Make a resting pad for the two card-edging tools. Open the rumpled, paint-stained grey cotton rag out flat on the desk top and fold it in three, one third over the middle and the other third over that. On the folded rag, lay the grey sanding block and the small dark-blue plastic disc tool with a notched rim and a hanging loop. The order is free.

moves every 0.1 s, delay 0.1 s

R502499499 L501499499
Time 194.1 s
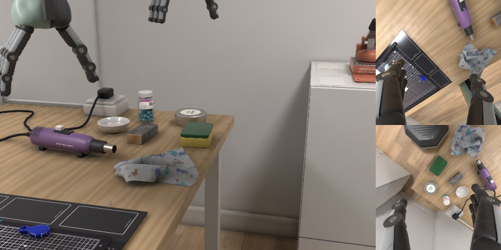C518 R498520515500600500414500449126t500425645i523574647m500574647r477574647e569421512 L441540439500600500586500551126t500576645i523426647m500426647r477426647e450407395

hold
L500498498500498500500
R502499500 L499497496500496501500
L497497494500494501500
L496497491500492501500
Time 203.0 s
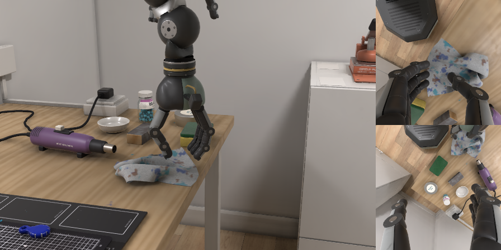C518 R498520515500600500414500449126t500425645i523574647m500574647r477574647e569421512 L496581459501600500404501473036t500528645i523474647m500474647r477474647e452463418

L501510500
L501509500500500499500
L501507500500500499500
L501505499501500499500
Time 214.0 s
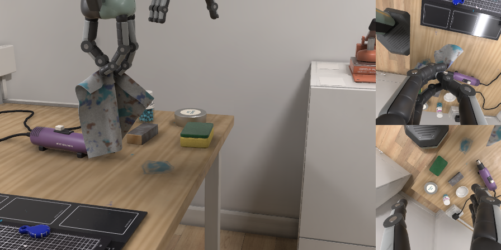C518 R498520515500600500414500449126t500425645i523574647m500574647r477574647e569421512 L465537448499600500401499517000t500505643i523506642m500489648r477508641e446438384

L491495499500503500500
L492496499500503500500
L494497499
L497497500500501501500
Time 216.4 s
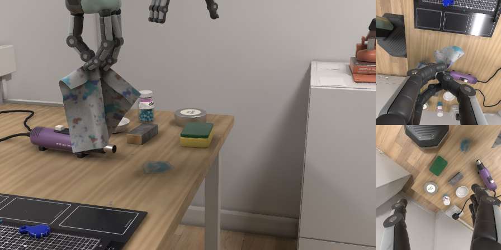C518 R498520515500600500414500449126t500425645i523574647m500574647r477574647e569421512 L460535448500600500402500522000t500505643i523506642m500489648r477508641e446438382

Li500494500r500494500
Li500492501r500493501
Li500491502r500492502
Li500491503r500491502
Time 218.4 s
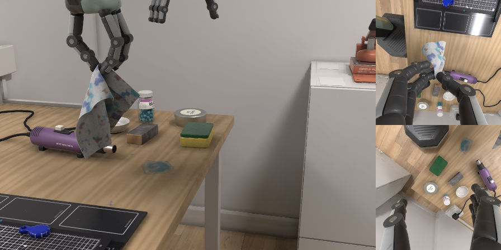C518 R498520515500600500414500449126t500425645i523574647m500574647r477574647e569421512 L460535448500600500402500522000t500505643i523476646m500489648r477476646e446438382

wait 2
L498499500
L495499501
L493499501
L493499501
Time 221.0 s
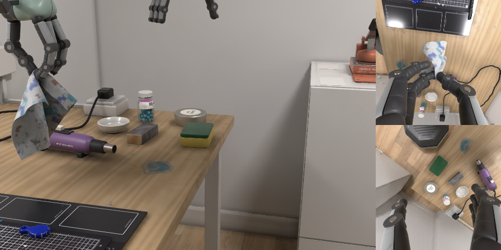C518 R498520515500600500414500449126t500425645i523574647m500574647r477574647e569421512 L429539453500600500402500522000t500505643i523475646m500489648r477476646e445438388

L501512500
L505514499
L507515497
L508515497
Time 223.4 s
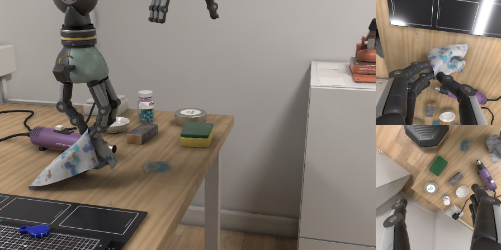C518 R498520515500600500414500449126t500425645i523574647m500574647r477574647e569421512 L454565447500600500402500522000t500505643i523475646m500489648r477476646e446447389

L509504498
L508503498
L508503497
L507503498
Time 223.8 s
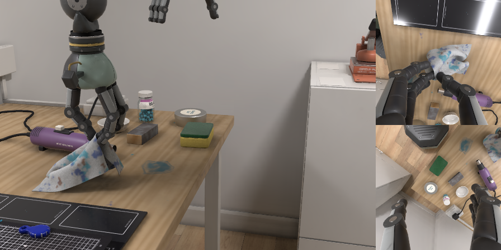C518 R498520515500600500414500449126t500425645i523574647m500574647r477574647e569421512 L457567446500600500402500522000t500505643i523475646m500489648r477476646e446448389

hold
L502499500
hold
hold
hold
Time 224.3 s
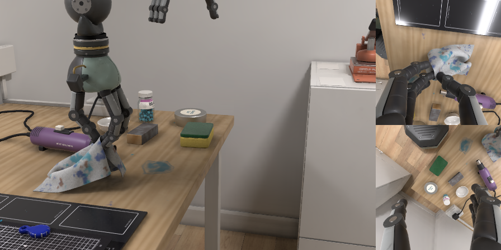C518 R498520515500600500414500449126t500425645i523574647m500574647r477574647e569421512 L458568446500600500402500522000t500505643i523475646m500489648r477476646e446449389

hold
L502499499499500498500
L503499499499500497500
L504499500499500496500
L503500499499500495500
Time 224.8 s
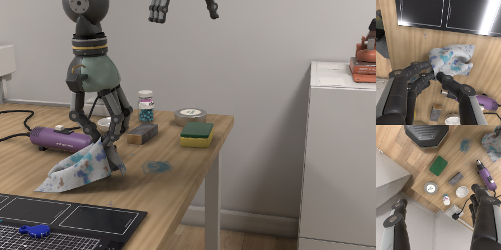C518 R498520515500600500414500449126t500425645i523574647m500574647r477574647e569421512 L459568446504600499403504522000t500505643i523475646m500489648r477476646e446449390

L503500499498500493500
L504500498498500493500
L504500499498500493500
L505500499498500492500
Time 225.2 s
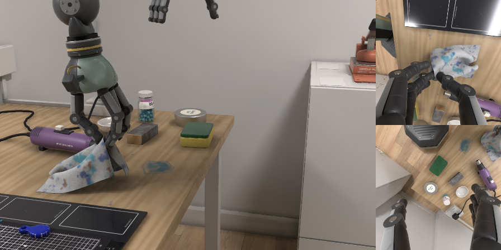C518 R498520515500600500414500449126t500425645i523574647m500574647r477574647e569421512 L460568445514599496403515522000t500505643i523475646m500488648r477476646e446449391

L504500499498500492500
L504500499497500492500
L505500499497500491500
L505500499498500491500e500501512
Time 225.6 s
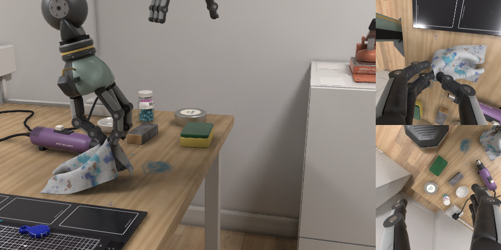C518 R498520515500600500414500449126t500425645i523574647m500574647r477574647e569421512 L462569445527596493406528521000t500503642i523475646m500487648r477476646e446450394

L505500498498500491500
L504500499498500492500
L505501499497500492500
L504500498497500491500
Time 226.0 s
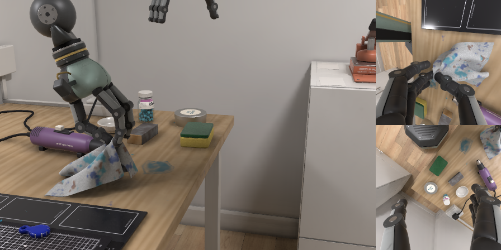C518 R498520515500600500414500449126t500425645i523574647m500574647r477574647e569421512 L464569445539591490411541520000t500501641i523475646m500487649r477476646e446451399

L505500498498500491500
L504500499498500492500
L504500499498500493500
L504500498498500494500
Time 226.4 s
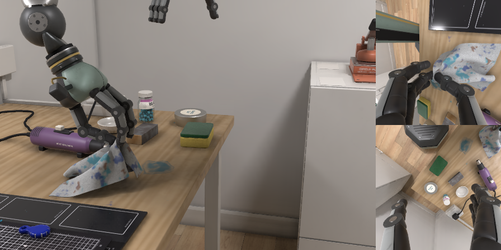C518 R498520515500600500414500449126t500425645i523574647m500574647r477574647e569421512 L465570444550585487417552518000t500501641i523475646m500486649r477476646e447454403

L505500498498500494500
L504500499499500494500
L503500499499500495500
L503499500499500496500
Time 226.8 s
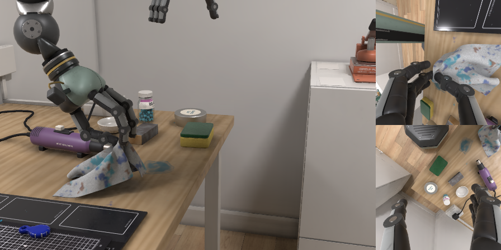C518 R498520515500600500414500449126t500425645i523574647m500574647r477574647e569421512 L467570444558580485422560517000t500501641i523475646m500486649r477476646e448456407

hold
hold
hold
hold
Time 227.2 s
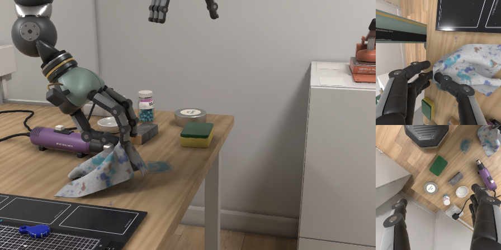C518 R498520515500600500414500449126t500425645i523574647m500574647r477574647e569421512 L467570444559579485423561517000t500501641i523475646m500486649r477476646e448456408

L501499499
L501498499
L499494500501501502500
L498491501502501505500
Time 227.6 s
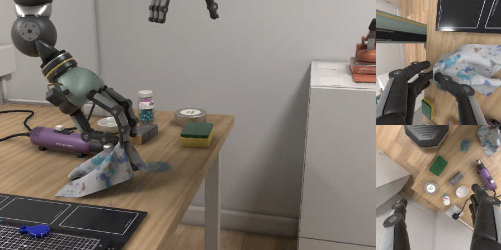C518 R498520515500600500414500449126t500425645i523574647m500574647r477574647e569421512 L467569444558580485422560517000t500501641i523475646m500486649r477476646e448456407

L498489500502501506500
L498488500502502506500
L497487501502502506500
L498487501503502506500
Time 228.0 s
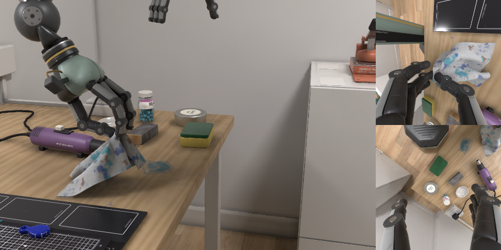C518 R498520515500600500414500449126t500425645i523574647m500574647r477574647e569421512 L465565444551585486417552521000t500501641i523475646m500486649r477476646e446451402

L498486501503502507500
L498485502503503508500
L499485502503503508500
L500485501503502508500
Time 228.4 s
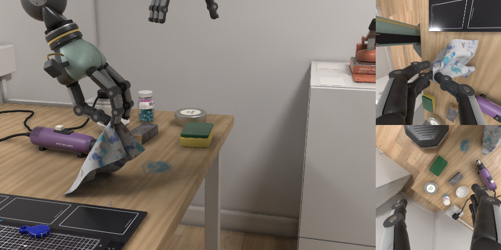C518 R498520515500600500414500449126t500425645i523574647m500574647r477574647e569421512 L463559445540591488413542527000t500501641i523475646m500486649r477476646e446447396

L500484501503502508500
L500484501503503508500
L501484501504504509500
L503484500504505508500
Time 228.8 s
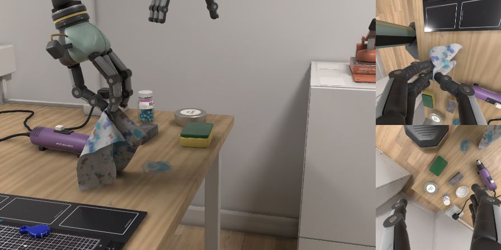C518 R498520515500600500414500449126t500425645i523574647m500574647r477574647e569421512 L462553446528596492410529532000t500500641i523475646m500486649r477476646e445443390

L504482500503507507500
L505481501503510506500
L507480502503511506500
L508479503503511506500e499490500
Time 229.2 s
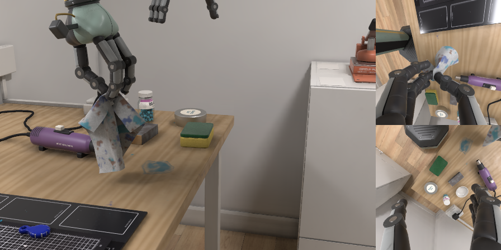C518 R498520515500600500414500449126t500425645i523574647m500574647r477574647e569421512 L464545446517598494413518545000t500500641i523475646m500486649r477476646e446440386

L510479503502511506500
L511481503503511506500
L513482504503512506500
L513485504503511506500
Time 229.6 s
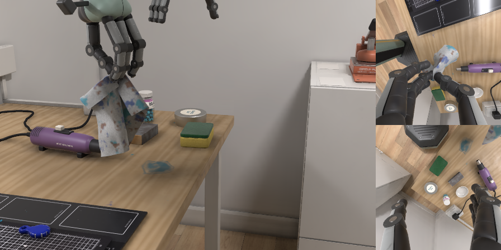C518 R498520515500600500414500449126t500425645i523574647m500574647r477574647e569421512 L468537448507600496421508560000t500500641i523475646m500486649r477476646e446437386

L513489505503511506500
L513493506503513505500
L512497506501514503500
L512499506500515501500
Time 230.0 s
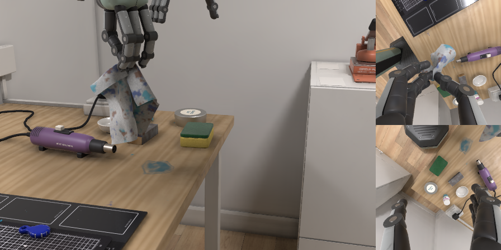C518 R498520515500600500414500449126t500425645i523574647m500574647r477574647e569421512 L472534451500600499433500574000t500500641i523475646m500486649r477476646e445436390

L512500507500516500500
L512500507500516500500
L512499508500516500500
L512499509500516500500
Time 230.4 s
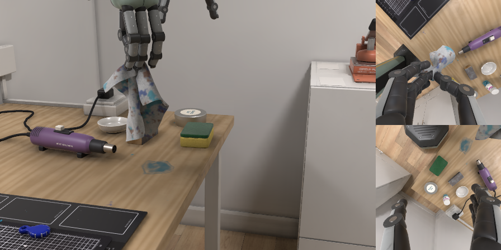C518 R498520515500600500414500449126t500425645i523574647m500574647r477574647e569421512 L477534454500600499453500588000t500500640i523475646m500486649r477476646e445436396

L513499510500516500500
L512499510500515500500e501497518
L511499510500515499500e501496516
L511500511500515499500
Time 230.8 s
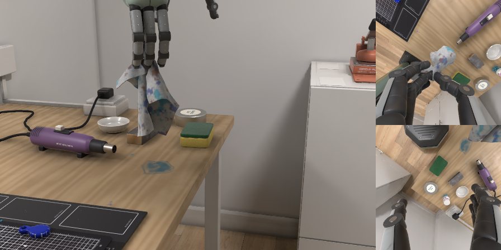C518 R498519515500600500414500449126t500425645i523574647m500574647r477574647e569421512 L481534459500600499475501597000t500500640i523475646m500486649r477476646e445434403

L512500510500514500500
L512499510501514500500
L511500510501513500500
L510500510500512500500
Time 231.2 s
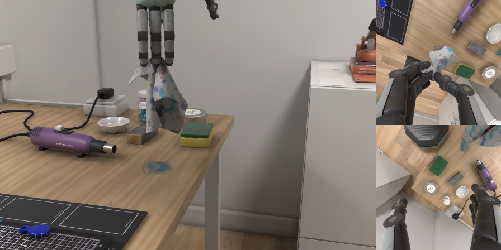C518 R498520515500600500414500449126t500425645i523574647m500574647r477574647e569421512 L486534464500600500496500600000t500500640i523475646m500486649r477476646e446435410

L508501510500509500500
L507503511500507500500
L506505512500507500500
L506506513500506500500
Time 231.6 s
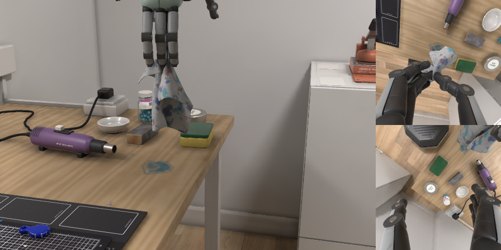C518 R498520515500600500414500449126t500425645i523574647m500574647r477574647e569421512 L488536469500600499509501600000t500500640i523475646m500486649r477476646e447435417

L506506513500505501500
L505506512501506501500
L505506511501506500500
L504506511500505500500
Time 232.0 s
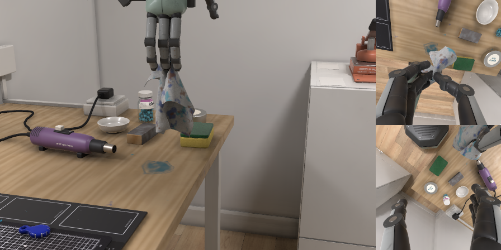C518 R498520515500600500414500449126t500425645i523574647m500574647r477574647e569421512 L490539474500600500517500598000t500500640i523475646m500486649r477476646e449437423

L504506510500504500500
L504505508500503500500
L503502505500502500500
hold
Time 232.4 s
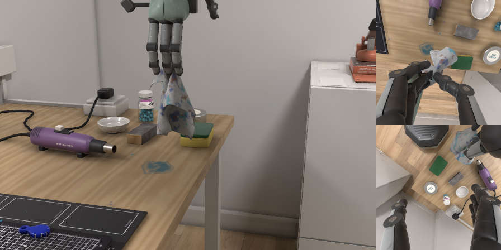C518 R498520515500600500414500449126t500425645i523574647m500574647r477574647e569421512 L491542478500600499522501598000t500500640i523475646m500486649r477476646e450438426

hold
hold
hold
hold
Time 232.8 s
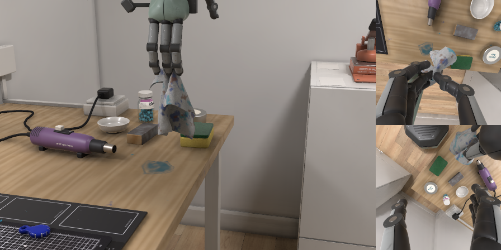C518 R498520515500600500414500449126t500425645i523574647m500574647r477574647e569421512 L491542478500600499522501598000t500500640i523475646m500486649r477476646e451438427

hold
hold
hold
hold
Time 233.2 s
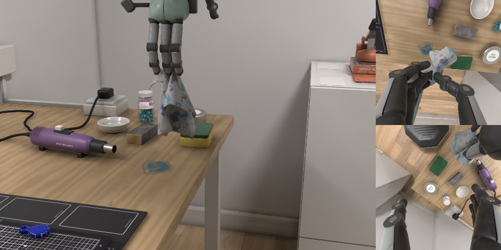C518 R498520515500600500414500449126t500425645i523574647m500574647r477574647e569421512 L491542478500600499522501598000t500500640i523475646m500486649r477476646e451438427

hold
hold
hold
hold
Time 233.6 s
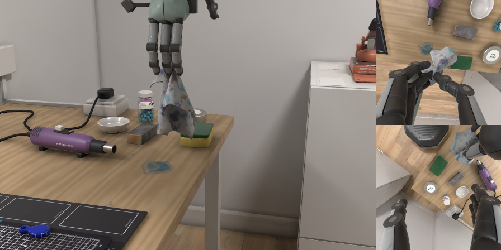C518 R498520515500600500414500449126t500425645i523574647m500574647r477574647e569421512 L491542478500600499522501598000t500500640i523475646m500486649r477476646e451438427

hold
hold
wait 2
L501502500
L501505500
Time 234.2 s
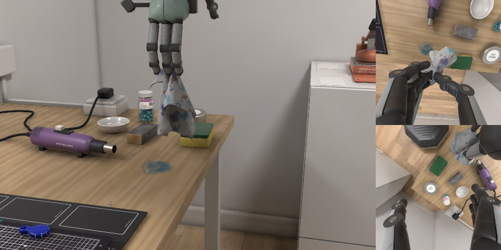C518 R498520515500600500414500449126t500425645i523574647m500574647r477574647e569421512 L491542478500600499522501598000t500500640i523475646m500486649r477476646e451438427

L500507500
L500508500501500500500e501502502
L500509500
L500508500
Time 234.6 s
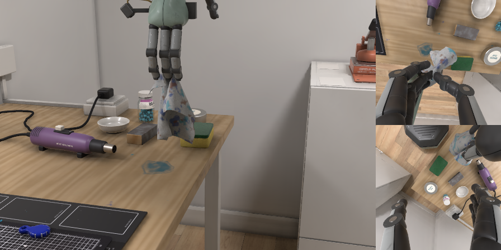C518 R498520515500600500414500449126t500425645i523574647m500574647r477574647e569421512 L490545478500600500522500598000t500500640i523475646m500486649r477476646e451439427

L500509499
L500510498
L500511497
L499512495
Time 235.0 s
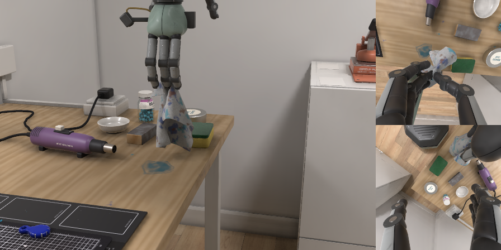C518 R498520515500600500414500449126t500425645i523574647m500574647r477574647e569421512 L490550478500600500522500598000t500500640i523475646m500486649r477476646e451442427

L498512494
L498511493
L498510490
L498509489
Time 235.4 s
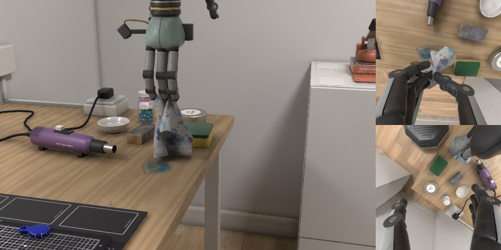C518 R498520515500600500414500449126t500425645i523574647m500574647r477574647e569421512 L489555475500600500522500598000t500500640i523475646m500486649r477476646e450445425

L498509489
L498508488
L497507486
L497507485
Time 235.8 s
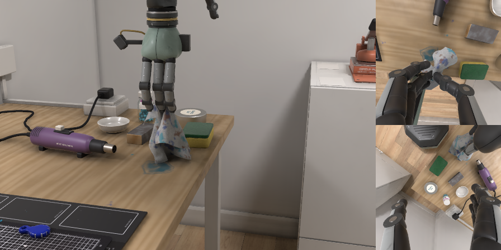C518 R498520515500600500414500449126t500425645i523574647m500574647r477574647e569421512 L487559471500600500522500598000t500500640i523475646m500486649r477476646e450447422

L497507484
L496507483
L497507483
L497507484
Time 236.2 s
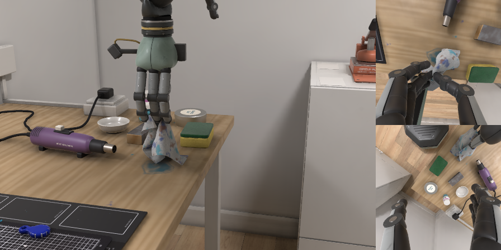C518 R498520515500600500414500449126t500425645i523574647m500574647r477574647e569421512 L485563463500600500522500598000t500500640i523475646m500486649r477476646e448449415

L497507485
L497507485
L497507484
L497506485
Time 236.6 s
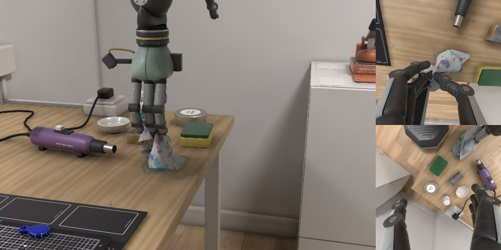C518 R498520515500600500414500449126t500425645i523574647m500574647r477574647e569421512 L483567457500600500522500598000t500500640i523475646m500486649r477476646e447450409

L497506485
L496506484
L497506485
L497506485e499499490
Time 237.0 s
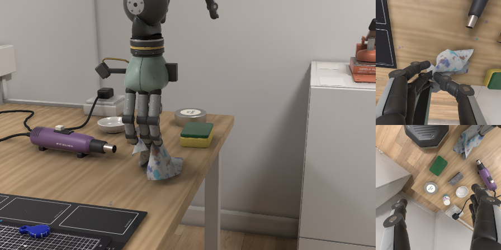C518 R498520515500600500414500449126t500425645i523574647m500574647r477574647e569421512 L481570450500600500522500598000t500500640i523475646m500486649r477476646e446451403

L497506486
L496505486e500504485
L497505486e500507482
L498505486e500505484
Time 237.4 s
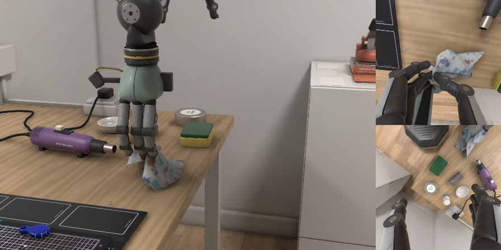C518 R498520515500600500414500449126t500425645i523574647m500574647r477574647e569421512 L479573444500600500522500598000t500500640i523475646m500486649r477476646e446452397

L498505487
L497504488
L498504488
L498504488
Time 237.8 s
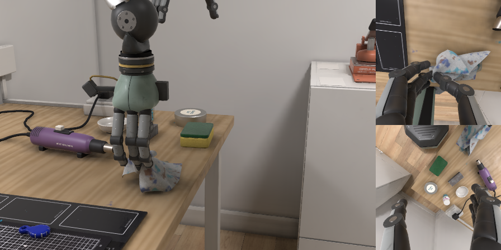C518 R498520515500600500414500449126t500425645i523574647m500574647r477574647e569421512 L478575439500600500522500598000t500500640i523475646m500486649r477476646e447453392

L498503489
L498503490
L498503491
L499502492
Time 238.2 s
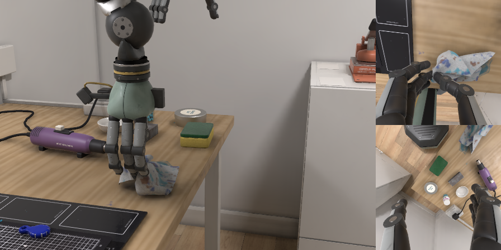C518 R498520515500600500414500449126t500425645i523574647m500574647r477574647e569421512 L477577434500600500522500598000t500500640i523475646m500486649r477476646e447453388

L499502492
L499502493
L499501496
hold
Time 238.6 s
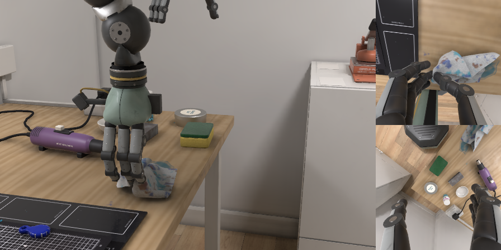C518 R498520515500600500414500449126t500425645i523574647m500574647r477574647e569421512 L476578431500600500522500598000t500500640i523475646m500486649r477476646e447453386

hold
hold
L501500499t500522505i500508500m500497497r500507500
L501500498t500530505i500505500m500493496r500504500
L501501498t500536504i500499500m500488496r500499500
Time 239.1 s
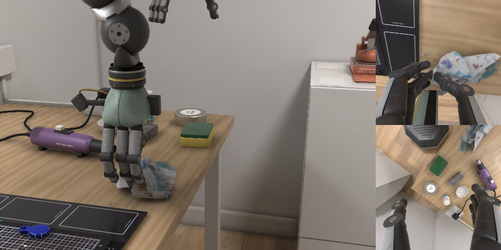C518 R498520515500600500414500449126t500425645i523574647m500574647r477574647e569421512 L475579431500600500522500598003t500506642i523479647m500486647r477479647e447453385

L501501498t500521501i500493500m500487499r500493500
L501501497t500508500i500492500m500491501r500492500e501504496
L500501497t500499500i500495500r500495500e502504494
L500501497t500498500
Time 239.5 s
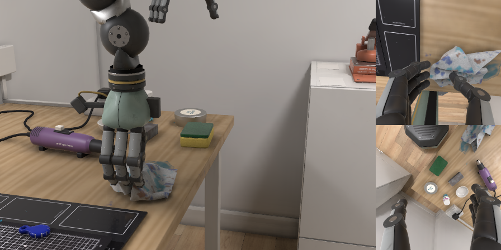C518 R498520515500600500414500449126t500425645i523574647m500574647r477574647e569421512 L475579430500600500522500598041t500532645i523473647m500473646r477473647e448454384

L501501498
L502501499
hold
hold
